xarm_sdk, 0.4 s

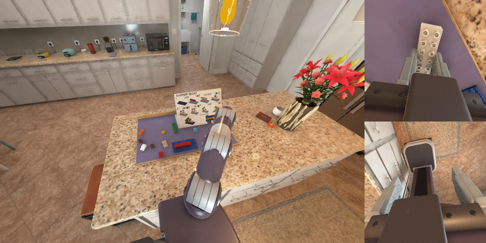R 331 -114 1220, 0 0 -100, 0 -100 0, 94. L 381 601 969, 0 0 -100, -75 -66 0, 31. Base. Head 76 45. Camera -38 82 1743, 17 69 -71, 97 -24 0
right.set_servo_cartesian([331.2, -113.5, 1220.2, 179.9, 0.1, 0.0])
right.set_gripper_position(850)
left.set_servo_cartesian([381.4, 601.1, 968.9, -180.0, 0.1, -48.9])
left.set_gripper_position(277)
base.move(0.0, 0.0, 0.0)
head.move(76.0, 44.7)

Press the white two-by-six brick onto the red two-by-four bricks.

right.set_servo_cartesian([330.7, -114.2, 1220.2, 179.9, 0.1, 0.0])
left.set_servo_cartesian([313.0, 603.1, 1012.7, -180.1, -0.1, -36.1])
left.set_gripper_position(0)
